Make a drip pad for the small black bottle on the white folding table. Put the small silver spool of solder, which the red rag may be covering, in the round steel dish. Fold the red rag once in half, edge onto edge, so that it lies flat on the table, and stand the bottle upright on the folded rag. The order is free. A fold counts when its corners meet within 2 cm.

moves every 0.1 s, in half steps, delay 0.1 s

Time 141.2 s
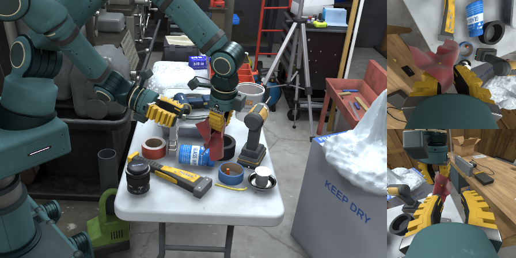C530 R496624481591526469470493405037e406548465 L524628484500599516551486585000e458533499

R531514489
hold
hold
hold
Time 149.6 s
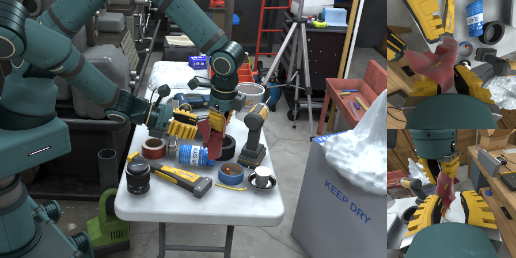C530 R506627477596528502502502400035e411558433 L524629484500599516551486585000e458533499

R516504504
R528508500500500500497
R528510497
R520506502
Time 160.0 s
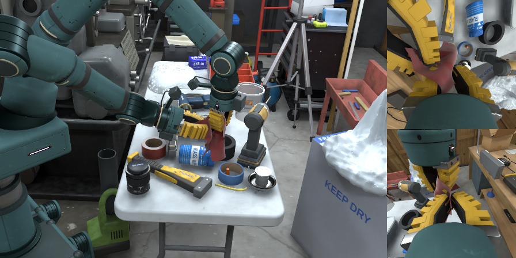C530 R512629477596528503502502400000e414563434 L524628484500599516551486585000e458533499

hold
hold
hold
hold
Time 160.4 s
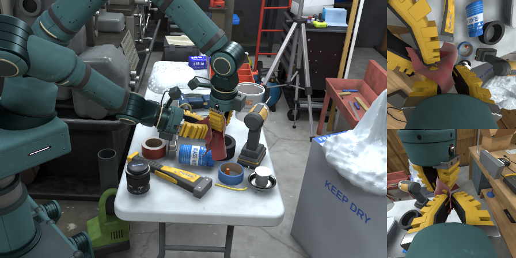C530 R512629477596528503502502400000e414563434 L524628484500599516551486585000e458533499

hold
hold
hold
hold
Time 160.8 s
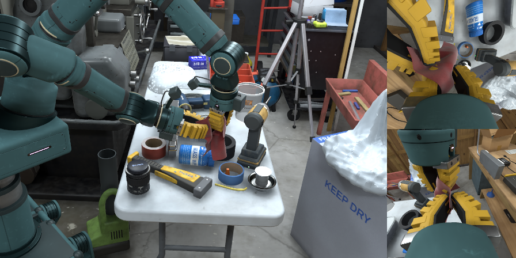C530 R512629477596528503502502400000e414563434 L524628484500599516551486585000e458533499

hold
hold
hold
hold
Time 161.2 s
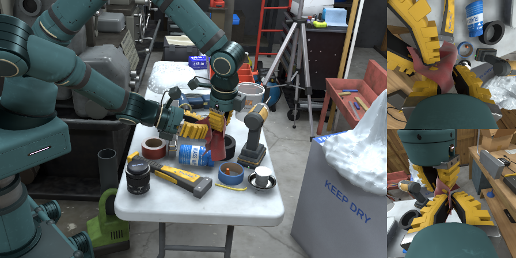C530 R512629477596528503502502400000e414563434 L524628484500599516551486585000e458533499

hold
hold
hold
hold
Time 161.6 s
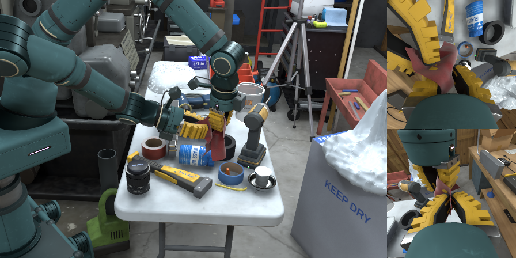C530 R512629477596528503502502400000e414563434 L524628484500599516551486585000e458533499

hold
hold
hold
hold
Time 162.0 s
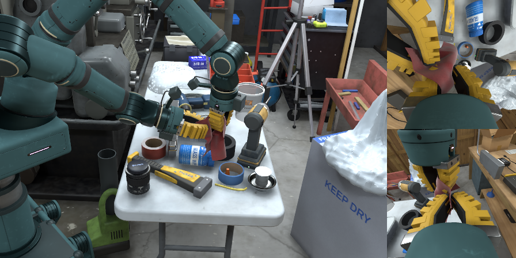C530 R512629477596528503502502400000e414563434 L524628484500599516551486585000e458533499

hold
hold
hold
hold
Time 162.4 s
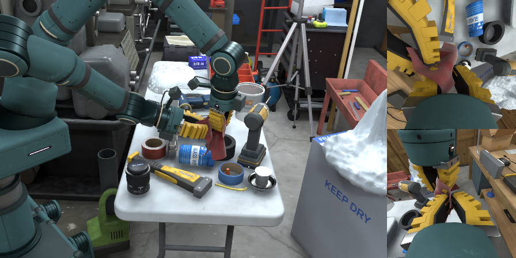C530 R512629477596528503502502400000e414563434 L524628484500599516551486585000e458533499

hold
hold
hold
hold
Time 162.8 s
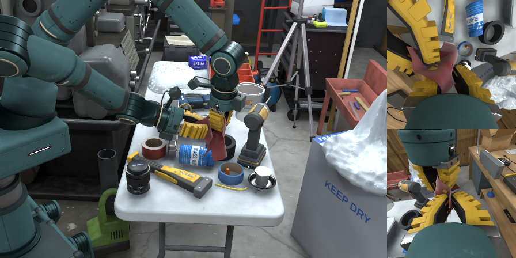C530 R512629477596528503502502400000e414563434 L524628484500599516551486585000e458533499

hold
hold
hold
hold
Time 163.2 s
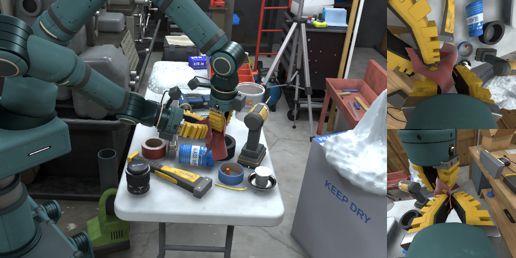C530 R512629477596528503502502400000e414563434 L524628484500599516551486585000e458533499

hold
hold
hold
hold
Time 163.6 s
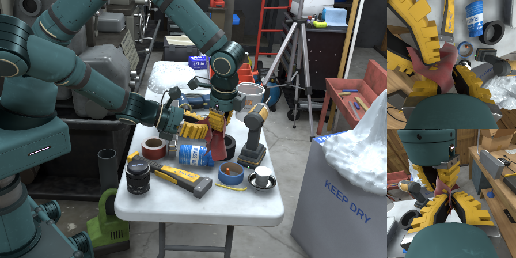C530 R512629477596528503502502400000e414563434 L524628484500599516551486585000e458533499

hold
hold
hold
hold
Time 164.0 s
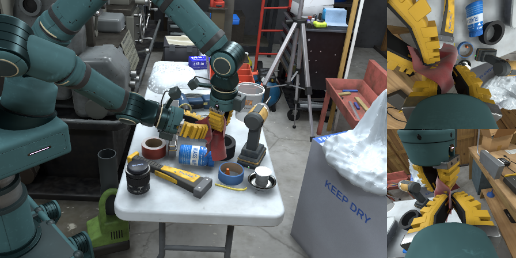C530 R512629477596528503502502400000e414563434 L524628484500599516551486585000e458533499

hold
hold
hold
hold
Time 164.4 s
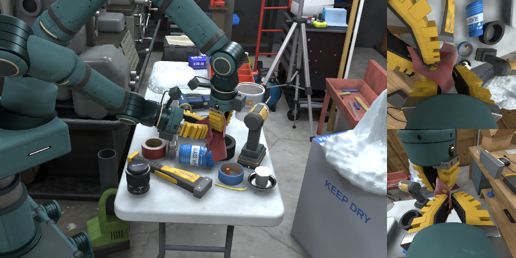C530 R512629477596528503502502400000e414563434 L524628484500599516551486585000e458533499

hold
hold
hold
hold
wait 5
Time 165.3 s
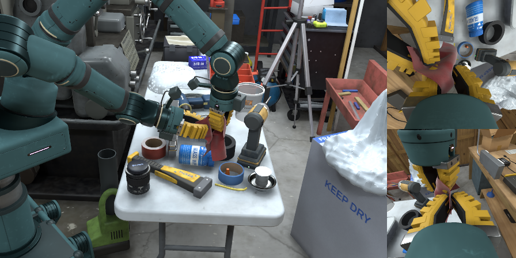C530 R512629477596528503502502400000e414563434 L524628484500599516551486585000e458533499

hold
hold
hold
hold
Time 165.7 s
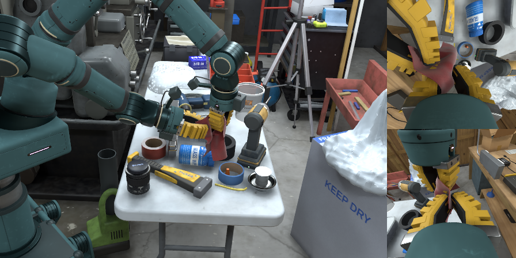C530 R512629477596528503502502400000e414563434 L524628484500599516551486585000e458533499

hold
hold
hold
hold
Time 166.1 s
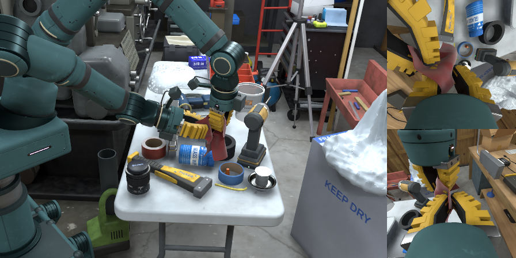C530 R512629477596528503502502400000e414563434 L524628484500599516551486585000e458533499

hold
hold
hold
hold
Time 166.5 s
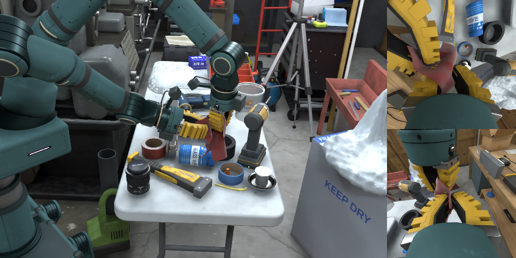C530 R512629477596528503502502400000e414563434 L524628484500599516551486585000e458533499

hold
L503500501500500500514
L505500501500500500526
L505500501
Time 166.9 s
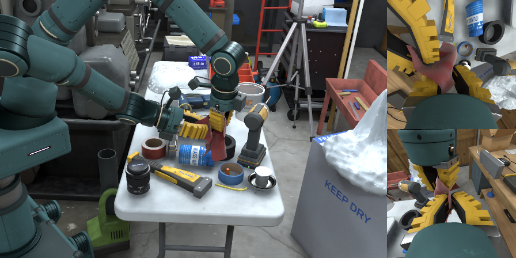C530 R512629477596528503502502400000e414563434 L525628484500599516551486585002e458533499

L504500502
hold
L500496500
L502478496
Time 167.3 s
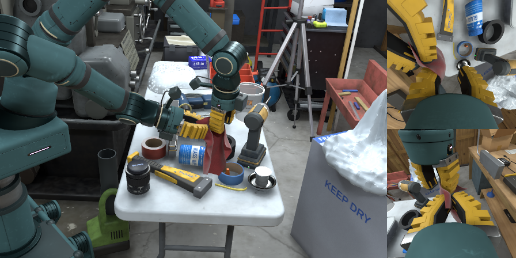C530 R512629477596528503502502400000e414563434 L525628485500599516551486585028e459533499

L503464494
L501472497e495492512
L500490500500500500505e502500520
Le507504524
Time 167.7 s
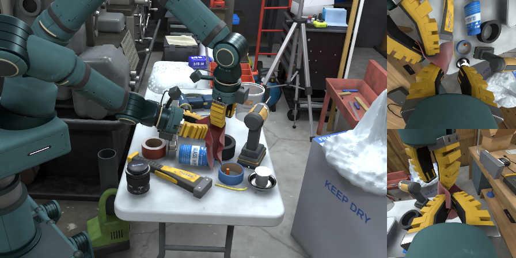C530 R512629477596528503502502400000e414563434 L526623484500599516551486585028e458532502

Le510504524
L500498500500500500507e509504523
L505482497e503500517
L511462496500502500500
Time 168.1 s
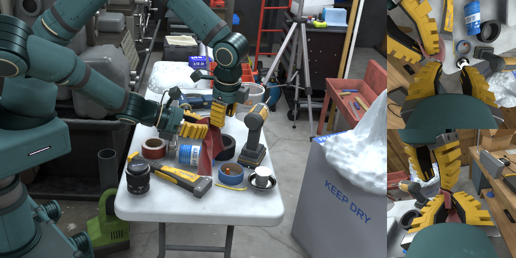C530 R512629477596528503502502400000e414563434 L526621484500599516551486585036e459532506

L514466496498512501500
L514482496497522502500
R501500502498498504500 L519494500495530503500
R501500502495496508500 L522498501492534502500
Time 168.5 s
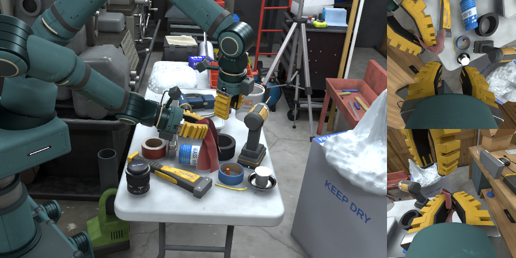C530 R512629477596529503503502400000e413562434 L530616483501599514564489576036e459532508

R501498502492494510500 L524500502492536502500
R501498502489494513500 L526500501492536502500
R501500502489494516500 L526502501492536502500
R499500503488492519500 L527502503492536502500
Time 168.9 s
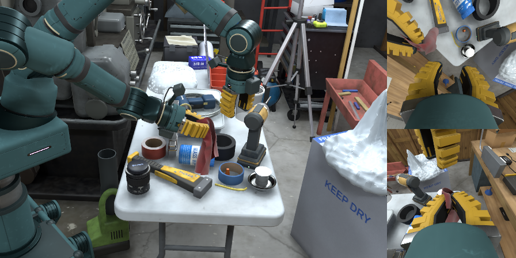C530 R512629478592538505508495400000e412559437 L535616483501600507582495557036e462535510

R499500503486492520500 L526504501492536502500
R502500503486492520500 L523506500494534501500
R502500503486492520500 L520508502495536503500
R499500503486492520500 L518508503495536503500
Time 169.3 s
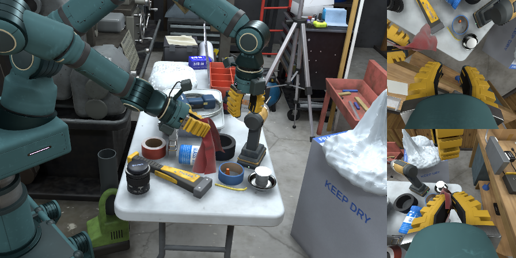C530 R513629478585552506516486402000e410553445 L540618484500600502595499532036e466540512

R499500503486492520500 L514508501496536500500
R499500503486492520500 L510508501498536501500
R498504501488494519500 L505506501500532500500
R501498502490494515500e477508641 L503504501500526500500
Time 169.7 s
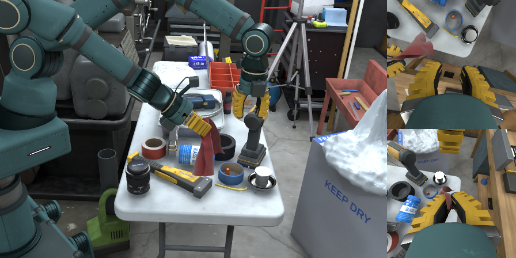C530 R512630479576565505524480405000e407549465 L543619484500600500600500506036e468542513

R502490503491494512500 L503504501500524500500
R500496500489496513500 L505504501500528500500
R500500500487494517500e491542580 L505506501500534500500
R501500502485492518500 L505508501500536500500
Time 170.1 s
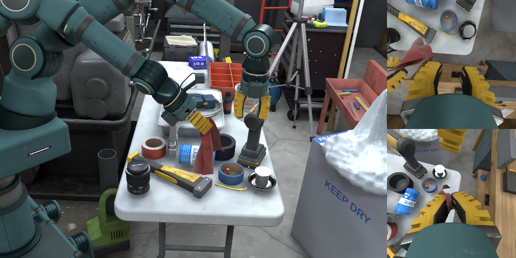C530 R513628479568573504532475408000e404555487 L544620484500600500599500484036e470544514

R501498502485492518500 L504508500500536500500e507512512
R499500498486494520500 L504508500500536500500
R500502500486494520500 L504510500500536500500
R501500502489494516500 L504510502500536500500
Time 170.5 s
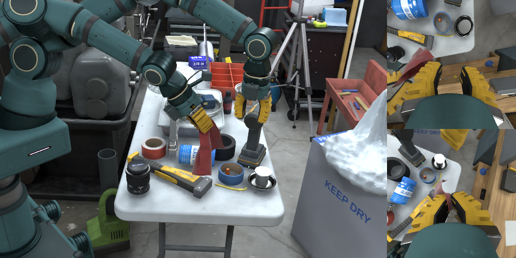C530 R513628480557582499540471413000e405563493 L545622484500600500590501457036e471546516

R501500502489494513500 L503510501499536498500e508510514
R500500500491494512500 L504510500499536498500
R500500500493496509500 L504510502500536500500
R500500500496498505500 L503508501500536500500
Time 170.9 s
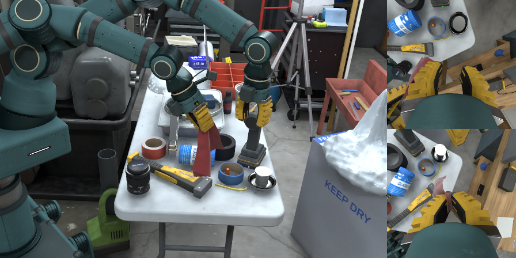C530 R513628480550587496546469417000e407567493 L546624485500600500575500434036e473548518

R500500500 L503508501500538500500
L503510501500538500500
L504512502500536500500
L504510500500536500500
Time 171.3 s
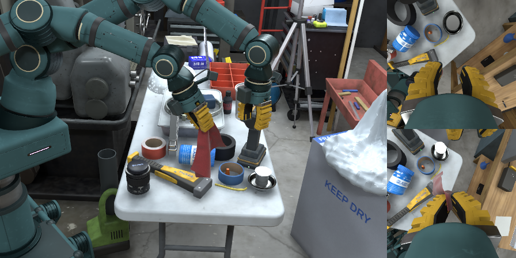C530 R513628480549587495547469417000e407567493 L546626485500600500553500415036e474550519

L503510501500536500500
L503510501500534500500
L503510501500534500500
L503506501500526500500
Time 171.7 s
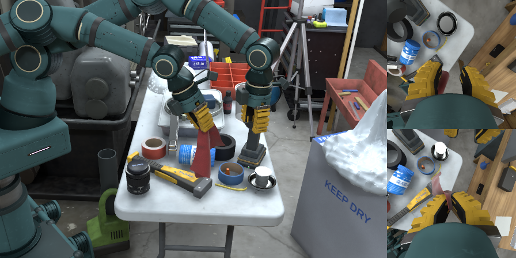C530 R513628480549587495547469417000e407567493 L547629485500600500528500404036e475553520

L503504501500518500500
L500502500500512500500
L500502500
hold
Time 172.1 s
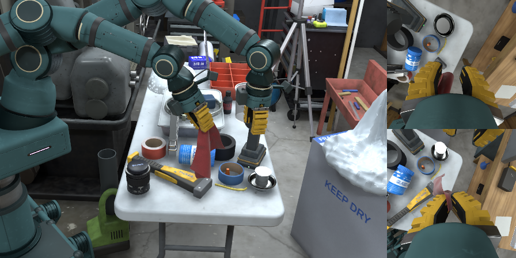C530 R513628480549587495547469417000e407567493 L547629485500600500519500402036e475553520

hold
hold
hold
hold
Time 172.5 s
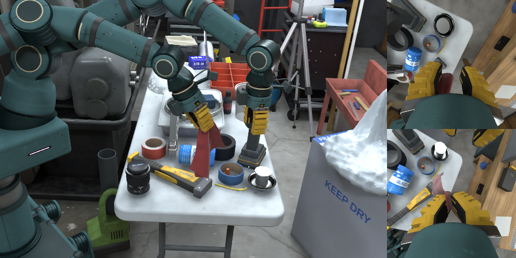C530 R513628480549587495547469417000e407567493 L547629485500600500519500402036e475553520

hold
hold
hold
hold
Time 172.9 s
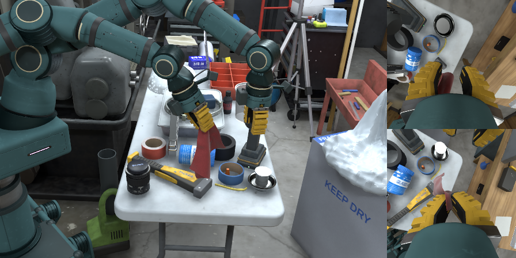C530 R513628480549587495547469417000e407567493 L547629485500600500519500402036e475553520

hold
hold
hold
hold
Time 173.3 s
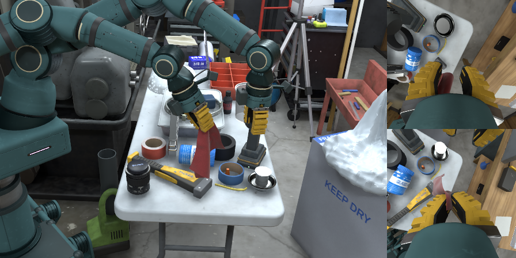C530 R513628480549587495547469417000e407567493 L547629485500600500519500402036e475553520

hold
hold
hold
hold
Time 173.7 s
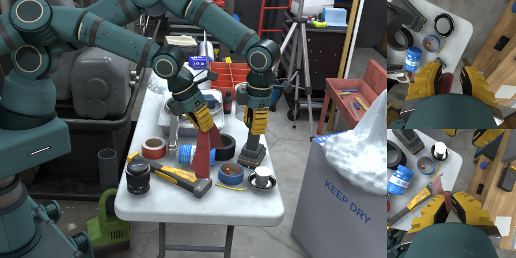C530 R513628480549587495547469417000e407567493 L547629485500600500519500402036e475553520

hold
hold
hold
hold
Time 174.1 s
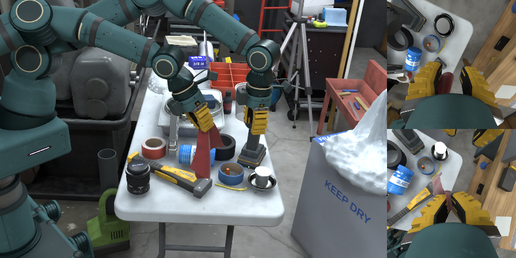C530 R513628480549587495547469417000e407567493 L547629485500600500519500402036e475553520

hold
hold
hold
hold
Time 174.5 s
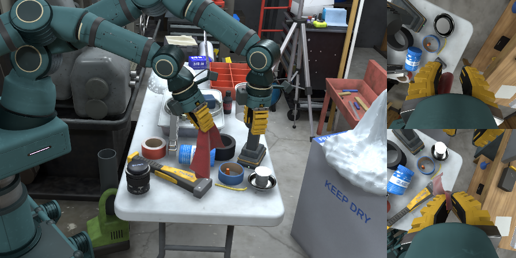C530 R513628480549587495547469417000e407567493 L547629485500600500519500402036e475553520

hold
hold
hold
hold
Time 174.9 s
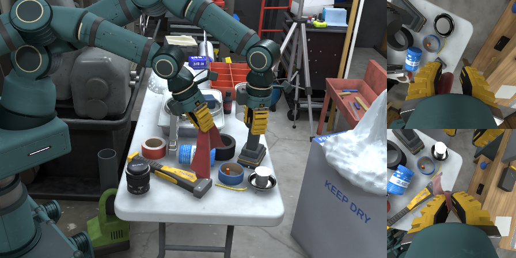C530 R513628480549587495547469417000e407567493 L547629485500600500519500402036e475553520

hold
hold
hold
hold
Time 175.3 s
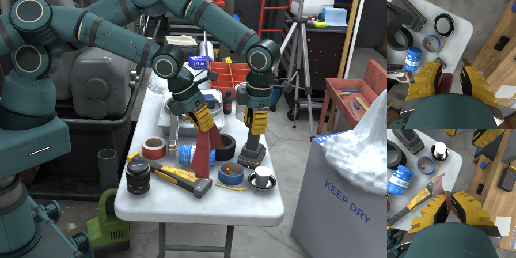C530 R513628480549587495547469417000e407567493 L547629485500600500519500402036e475553520

hold
hold
hold
hold
